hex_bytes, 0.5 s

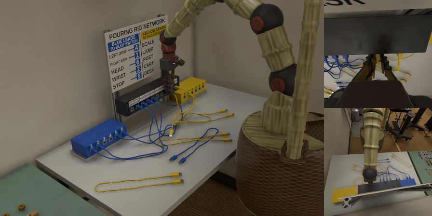R 5 711 1634, 0 100 0, 65 0 76, 14. Base. Camera 864, -2 44 90, 100 6 0

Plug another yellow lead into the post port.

81F7FC7F880C8007F4C897FC8017FF
